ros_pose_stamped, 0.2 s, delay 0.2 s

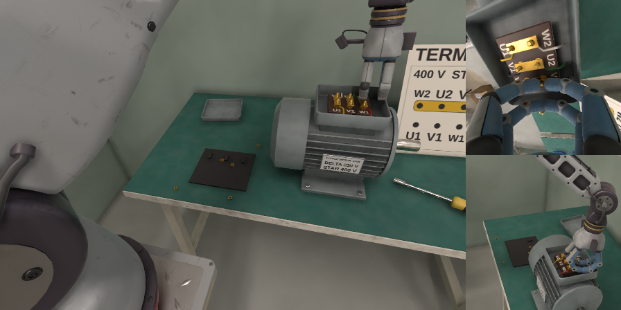R 781 -374 227, -18 -9 -98, 96 -21 -16, 5, tips 18 -11 130, 18 9 130, -18 6 130, -18 -6 130. Base. Camera 225 -214 535, 70 23 -68, 25 -96 -7
pose: {position: {x: 0.7809, y: -0.3738, z: 0.2267}, orientation: {x: -0.772, y: -0.628, z: 0.100, w: 0.024}}
gripper: {position: 0.0047}
thumb: {thumb_x: 0.0185, thumb_y: -0.0114, thumb_z: 0.1304}
index: {index_x: 0.0184, index_y: 0.0094, index_z: 0.1302}
middle: {middle_x: -0.0184, middle_y: 0.0064, middle_z: 0.1298}
ring: {ring_x: -0.0184, ring_y: -0.0057, ring_z: 0.1300}
base: {forward: 0.0000, left: 0.0000, turn_left: 0.000}

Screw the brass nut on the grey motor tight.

pose: {position: {x: 0.7740, y: -0.3713, z: 0.2259}, orientation: {x: -0.855, y: -0.507, z: 0.098, w: 0.036}}
gripper: {position: 0.0000}
thumb: {thumb_x: 0.0185, thumb_y: -0.0087, thumb_z: 0.1289}
index: {index_x: 0.0184, index_y: 0.0026, index_z: 0.1272}
middle: {middle_x: -0.0184, middle_y: 0.0025, middle_z: 0.1279}
ring: {ring_x: -0.0184, ring_y: -0.0012, ring_z: 0.1276}
base: {forward: -0.0002, left: 0.0000, turn_left: 0.000}
